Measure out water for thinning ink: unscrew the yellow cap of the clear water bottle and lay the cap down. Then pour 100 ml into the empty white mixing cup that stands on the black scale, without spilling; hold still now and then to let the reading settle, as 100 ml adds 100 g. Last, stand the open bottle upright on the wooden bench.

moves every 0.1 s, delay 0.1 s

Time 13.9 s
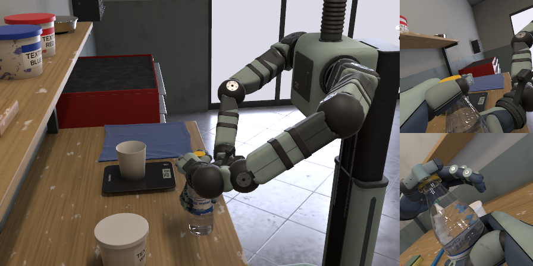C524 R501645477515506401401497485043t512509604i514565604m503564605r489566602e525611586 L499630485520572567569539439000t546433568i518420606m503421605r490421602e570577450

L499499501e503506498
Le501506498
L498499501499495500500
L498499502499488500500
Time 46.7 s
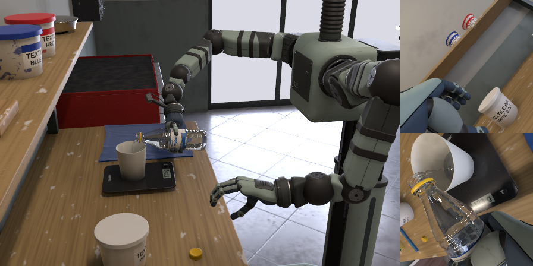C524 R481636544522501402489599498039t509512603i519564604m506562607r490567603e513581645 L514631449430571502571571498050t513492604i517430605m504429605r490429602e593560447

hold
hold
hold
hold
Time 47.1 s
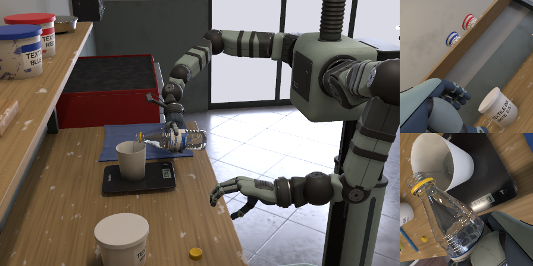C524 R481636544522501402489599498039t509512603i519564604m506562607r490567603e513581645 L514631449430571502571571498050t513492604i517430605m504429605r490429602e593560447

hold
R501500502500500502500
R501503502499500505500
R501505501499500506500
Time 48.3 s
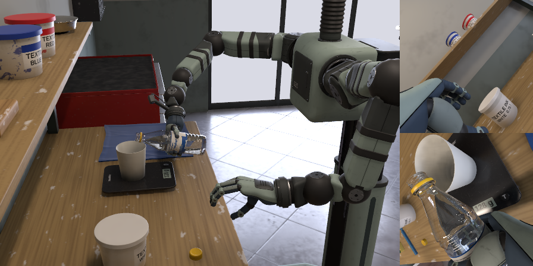C524 R481638544522501402481598496039t509512603i519564604m506562607r490567603e513582646 L514631449430571502571571498050t513492604i517430605m504429605r490429602e593560447

hold
hold
hold
hold
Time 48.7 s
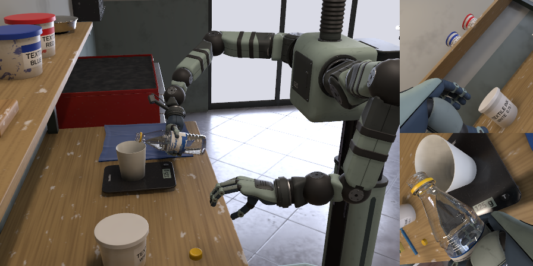C524 R481638544522501402481598496039t509512603i519564604m506562607r490567603e513582646 L514631449430571502571571498050t513492604i517430605m504429605r490429602e593560447

hold
hold
hold
R501501501500500503500
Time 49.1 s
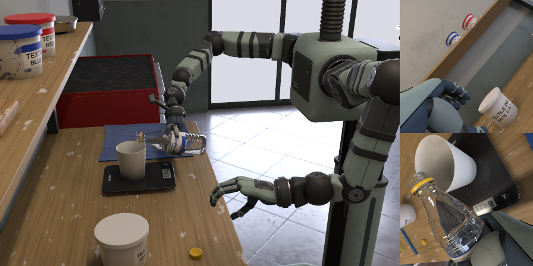C524 R481638544522501402481598496039t509512603i519564604m506562607r490567603e513582646 L514631449430571502571571498050t513492604i517430605m504429605r490429602e593560447

R500502501500500506500
R500504499499500510500
R501505494498500513500
R504503486498500516500
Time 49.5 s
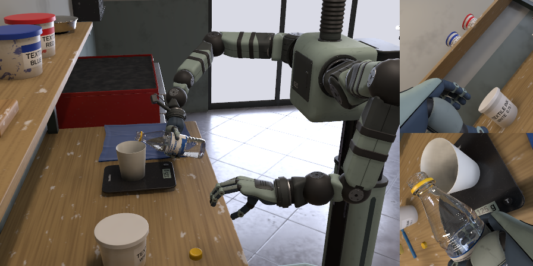C524 R480640543522502402470595495039t509512603i519564604m506562607r490567603e513583646 L514631449430571502571571498050t513492604i517430605m504429605r490429602e593560447

R508498478498500518500
R510495471498500518500 L502499501
R511495468498500518500e495510481
R511495468498500518500e495510478
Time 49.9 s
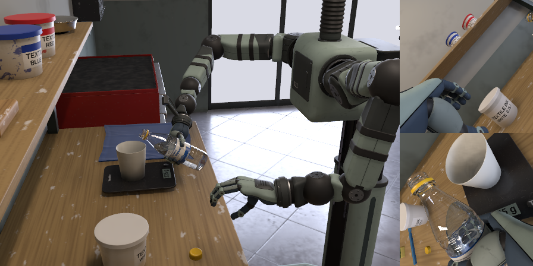C524 R483640533521504402447584492039t509512603i519564604m506562607r490567603e512585642 L514631449430571502571570498050t513492604i517430605m504429605r490429602e593560447

R512494469497500518500
R511493468497501518500
R512495468498501518500
R512494467498500518500
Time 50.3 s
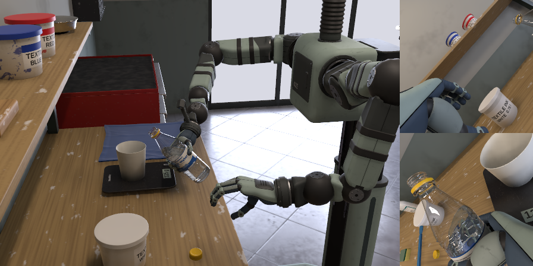C524 R488638519520505402427567488039t509512603i519564604m506562607r490567603e510589633 L514631449430571502571571498050t513492604i517430605m504429605r490429602e593560447

R512495467498500518500
R512495467497500518500
R511494467497500518500
R512494467498500517500
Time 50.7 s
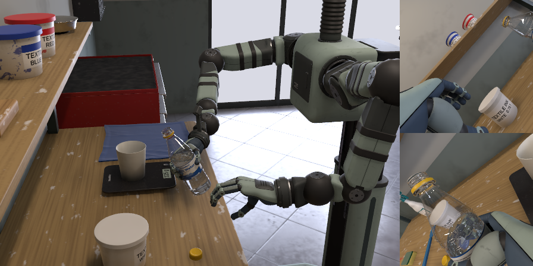C524 R492636504519506402412545486039t509512603i519564604m506562607r490567603e510593620 L514631449430571502571570498050t513492604i517430605m504429605r490429602e593560447

R513494466498500518500
R513494465498500518500
R513495464497500518500e513515460
R512500465498500516500
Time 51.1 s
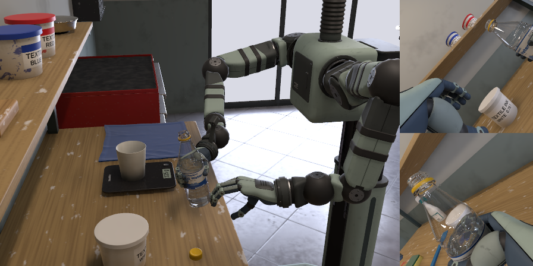C524 R496635491517507402404523485039t509512603i518564604m506562607r490567603e513597604 L514631449430571502571570498050t513492604i517430605m504429605r490429602e593560447

R512507469498501513500
R510515478499501509500
R508521489499500505500
R504520497
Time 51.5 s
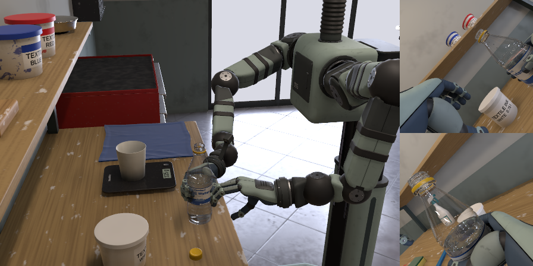C524 R501639477516507402401502484039t510512603i518564604m506562607r490566603e521604590 L514631449430571502571571498050t513492604i517430605m504429605r490429602e593560448

R503516501500500501500
R502511502
R502506501
R502505501
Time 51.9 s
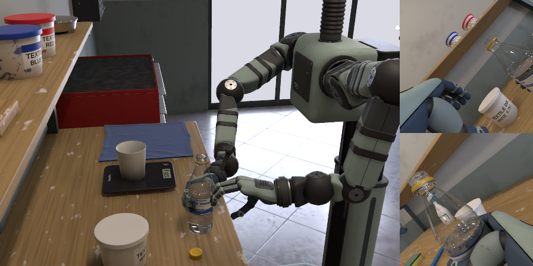C524 R502645476515506401401501485039t511511603i519564604m506562607r490566603e525610587 L514631449429571502571571497050t513492604i517430605m504429605r490429602e593559448

hold
R502505501
hold
R501499501500500500500
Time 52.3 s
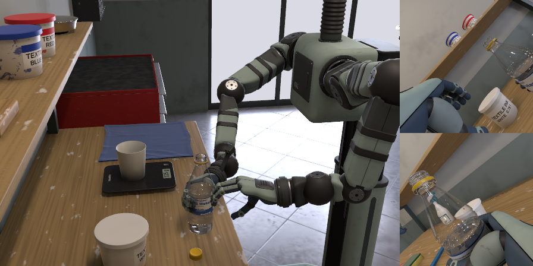C524 R502645476515506401401500485039t512511603i519564604m506562607r490566603e525610586 L514631449429571502571571497050t513492604i517430605m504429605r490429602e593560447

hold
hold
hold
hold
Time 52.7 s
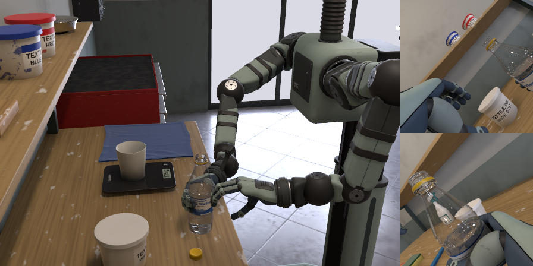C524 R502645476515506401401500485039t511511603i518564604m506562607r490566603e525610586 L514631449430571502571571498050t513492604i517430605m504429605r490429602e593560447

R501498501
R501498501
hold
hold
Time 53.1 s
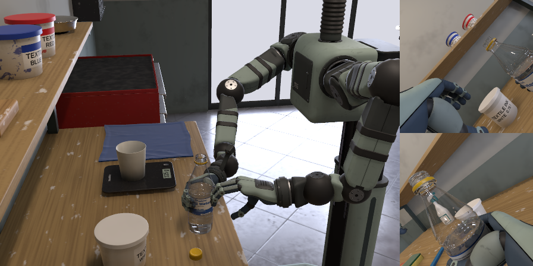C524 R502645476515507401401500485039t511511603i518564604m506562607r490566603e525610586 L514631449430571502571571498050t513492604i517430605m504429605r490429602e593560447

hold
hold
hold
hold
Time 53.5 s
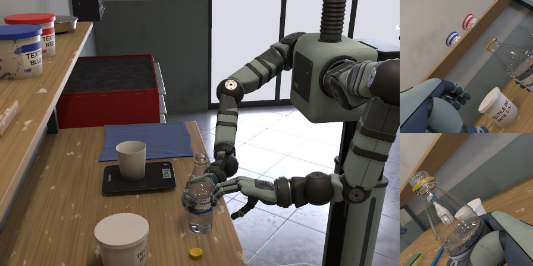C524 R502645476515506401401500485039t511511603i518564604m506562607r490566603e525610586 L514631449430571502571571498050t513492604i517430605m504429605r490429602e593560447

R501499501t506545483i498467490m498478492
R502501501t502521497i499484498m499490498r500497499
R503504502501500500500t499500500i499500500m501500500r500501500
R503505502t500500499i498500500m501500500
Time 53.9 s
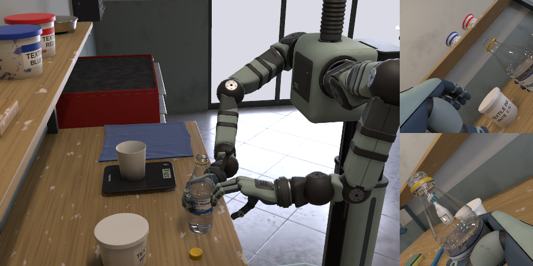C524 R502645476515506401401500485041t511510603i520566605m505562607r490567603e525610586 L514631449429571502571571498050t513492604i517430605m504429605r490429602e593560447

Rt500500499i499499500m501500500
Rt499500500i499498500m500500499r500501500
Rt499498500i499500500m500502499r500502500
Rt499495501i499504500m500506499r500505500
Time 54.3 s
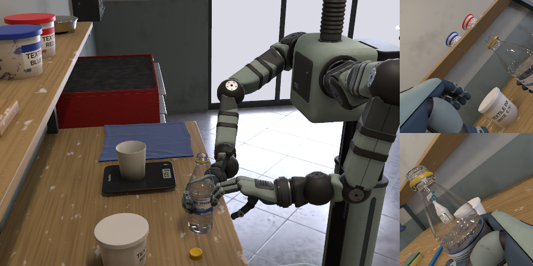C524 R502646476515507401401500485044t512509603i519568605m506563607r490568603e525610586 L514631449429571502571571497050t513492604i517430605m504429605r490429602e593560447

Rt500491501i499509500m499511499r500508500
Rt501490501i499514500m498513499r500510499
Rt501490501i499516499m498513499r500510499
Rt501491500i499514498m498511499r500511500
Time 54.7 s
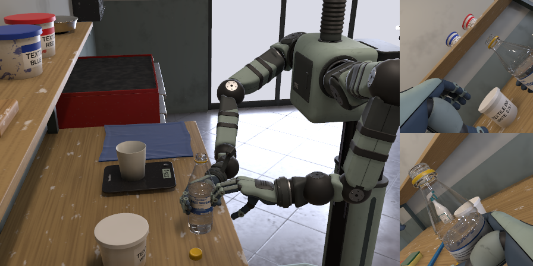C524 R502646476516507401401501484067t512499604i518580605m505576606r490578602e525611586 L514631449430571502571571498050t513492604i517430605m504429605r490429602e593560447

Rt501492499i499514495m499511499r500510500
Ri500508497m499508500r500507500
Ri500502499m500505500
Ri501496503
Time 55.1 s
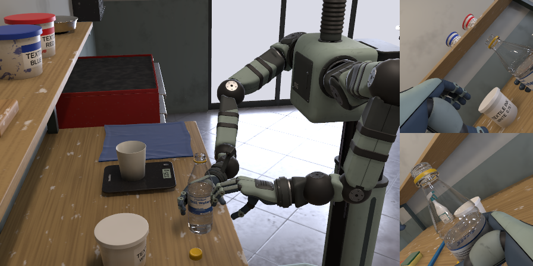C524 R502646476516507401401501484081t513490603i517595601m503589605r490589602e525611586 L514631449429571502571571498050t513492604i517430605m504429605r490429602e593560447

Ri501494503
hold
Ri500496502
hold
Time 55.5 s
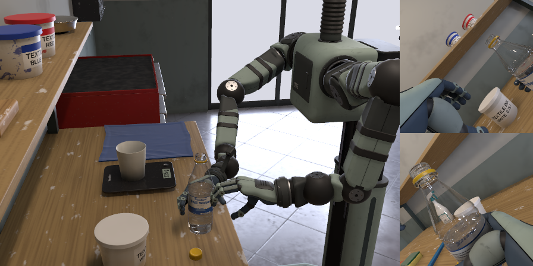C524 R502646476515507401401501485081t513489603i518590604m504589605r490590602e525611586 L514631449430571502571571498050t513492604i517430605m504429605r490429602e593560447

hold
hold
hold
hold
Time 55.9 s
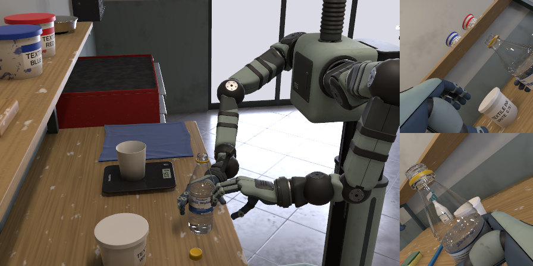C524 R502646476516507401401501484081t513489603i518589604m504589605r490590602e525611586 L514631449430571502571571498050t513492604i517430605m504429605r490429602e593560447

hold
R501499501
hold
hold
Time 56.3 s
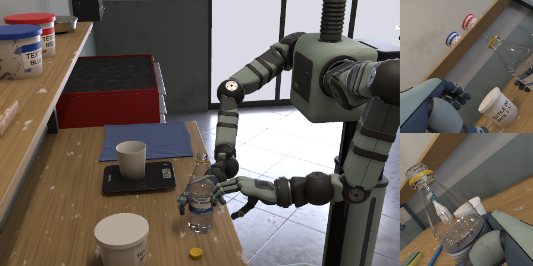C524 R502646476516507401401501484081t513489603i518589604m504589605r490590602e525611586 L514631449430571502571571498050t513492604i517430605m504429605r490429602e593560447

hold
hold
hold
hold
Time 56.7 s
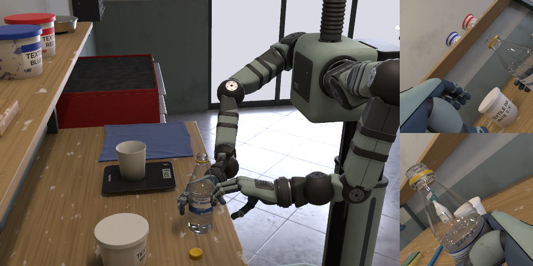C524 R502646476516507401401501484081t513489603i518589604m504589605r490590602e525611586 L514631449430571502571571498050t513492604i517430605m504429605r490429602e593560447

hold
hold
hold
hold
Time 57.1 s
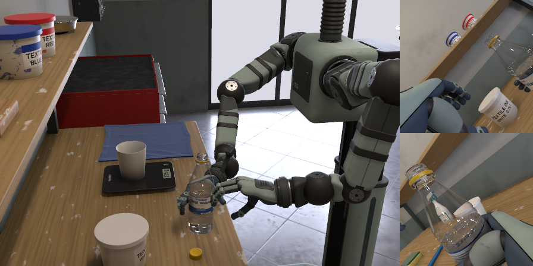C524 R502646476516507401401501484081t513489603i518589604m504589605r490590602e525611586 L514631449430571502571571498050t513492604i517430605m504429605r490429602e593560447

Ri499500500
hold
hold
hold
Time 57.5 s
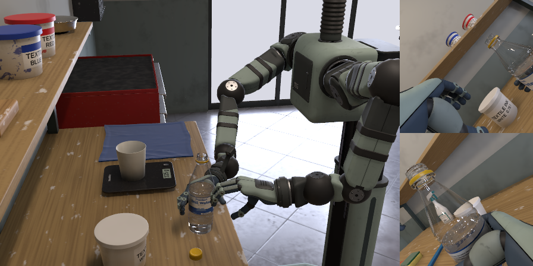C524 R502646476516507401401501484081t513489603i517589604m504589605r490590602e525611586 L514631449430571502571571498050t513492604i517430605m504429605r490429602e593560447

Ri501500500
hold
hold
hold
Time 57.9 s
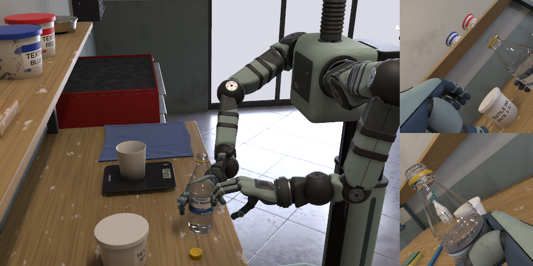C524 R502646476516507401401501484081t513489603i518589604m504589605r490590602e525611586 L514631449430571502571571498050t513492604i517430605m504429605r490429602e593560447

hold
hold
hold
Ri499500500
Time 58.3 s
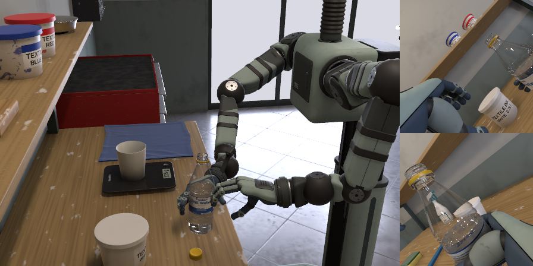C524 R502646476516507401401501484081t513489603i518589604m504589605r490590602e525611586 L514631449430571502571571498050t513492604i517430605m504429605r490429602e593560447

hold
hold
hold
hold
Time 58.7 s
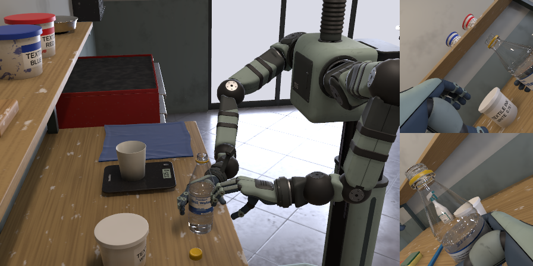C524 R502646476516507401401501484081t513489603i517589604m504589605r490590602e525611586 L514631449430571502571571498050t513492604i517430605m504429605r490429602e593560447

hold
R501498502
hold
R501498501
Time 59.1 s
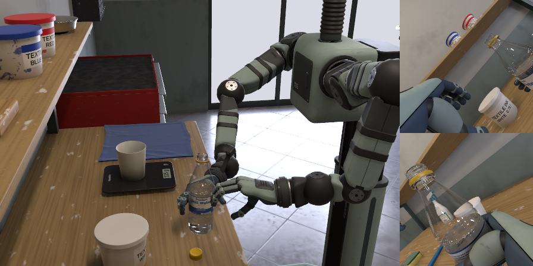C524 R502646476516507401401501484081t513489603i517589604m504589605r490590602e525610586 L514631449430571502571571498050t513492604i517430605m504429605r490429602e593560447

hold
R502498501i501500500
R501498502
R500497506
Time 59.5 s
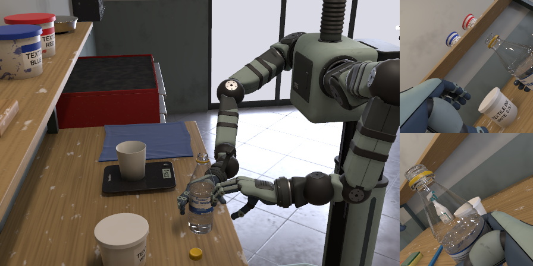C524 R502646476516507401401501484081t513489603i518589604m504589605r490590602e525610586 L514631449430571502571571498050t513492604i517430605m504429605r490429602e593560447

R500497511
R498497521
R497496531
R496492537504501500500
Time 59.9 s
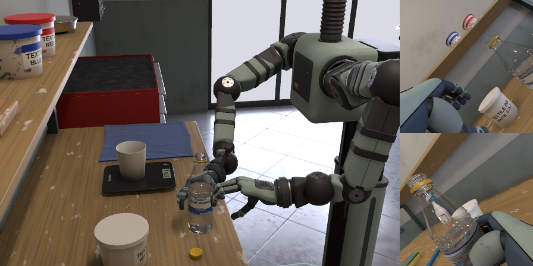C524 R501645482515507401401501485081t513489603i518588605m504589605r490590602e522609590 L514631449429571502571571498050t513492604i517430605m504429605r490429602e593560447

R496487536509503500500
R497480530513505500500
R499474523516505501500
R500470517517505501500
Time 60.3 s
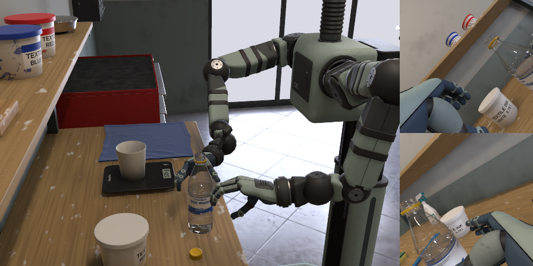C524 R499640496510521403401503490081t513489603i518588605m504589605r490590602e514597602 L514631449429571502571571497050t513492604i517430605m504429605r490429602e593560447

R501469515518506501500
R500469515518506500500
R500469516518505500500
R499472515516505501500
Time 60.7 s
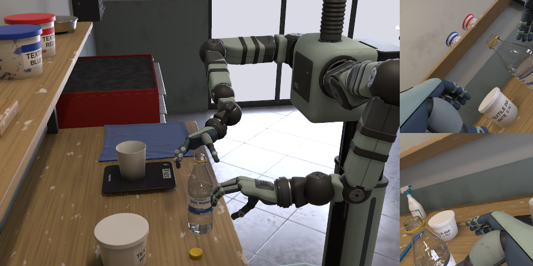C524 R498628502502545411400503499081t513489603i518588605m504589605r490590602e511583610 L514631449429571502571571498050t513492604i517430605m504429605r490429602e593560447

R499476513514505501500
R500483509511504500500e503492489
R500490506508503500500
R501496504
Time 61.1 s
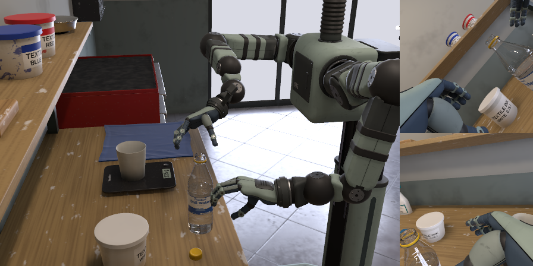C524 R498619506497559419400501505081t513489603i518588605m504589605r490590602e511577608 L514631449429571502571571498050t513492604i517430605m504429605r490429602e593560447

hold
hold
hold
hold
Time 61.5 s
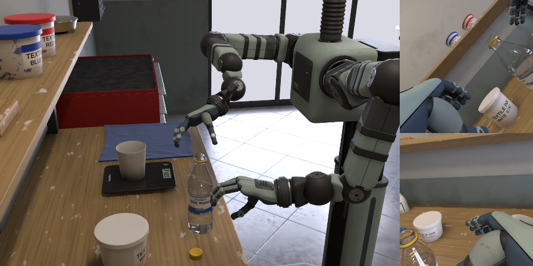C524 R497618507496562421400501506081t513489603i518588605m504589605r490590602e511576607 L514631449430571502571571498050t513492604i517430605m504429605r490429602e593560447

hold
hold
hold
hold
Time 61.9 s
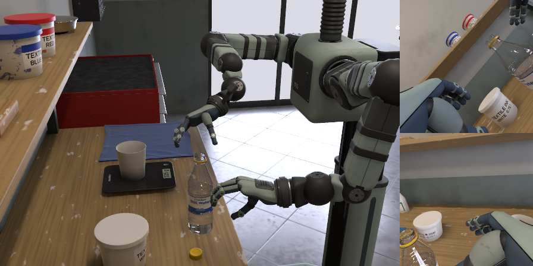C524 R497619507496562421400501506081t513489603i518588605m504589605r490590602e511576607 L514631449429571502571571498050t513492604i517430605m504429605r490429602e593560447

hold
hold
hold
hold
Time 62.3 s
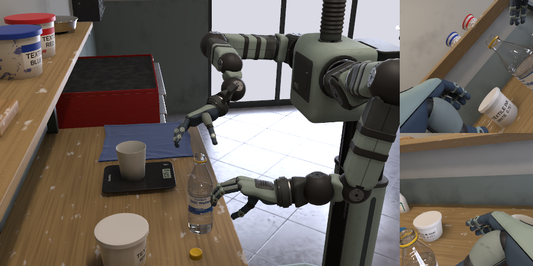C524 R497619507496562421400501506081t513489603i518588605m504589605r490590602e511576607 L514631449429571502571571498050t513492604i517430605m504429605r490429602e593560447

R501499501
hold
hold
hold
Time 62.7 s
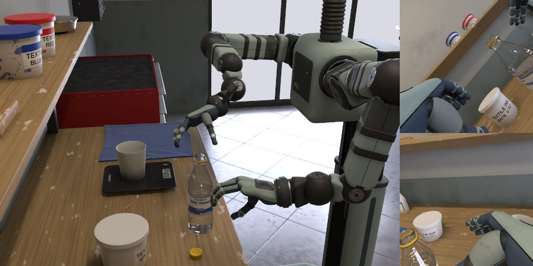C524 R497619507496562421400501506081t513489603i518588605m504589605r490590602e511576607 L514631449429571502571571498050t513492604i517430605m504429605r490429602e593560447

done
